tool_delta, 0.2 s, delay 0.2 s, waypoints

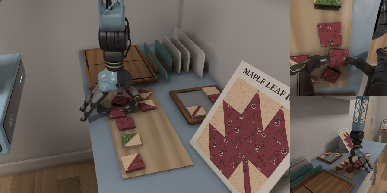R -99 577 815, -2 100 -1, -98 -2 -20, 47, tips 0 -37 160, 30 115 165, 0 34 160, -30 117 164. Camera 598, 0 53 85, 100 -1 0

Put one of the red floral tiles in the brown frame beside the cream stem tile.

R501499499500500500485t500503498i500496502m500497499r500495503
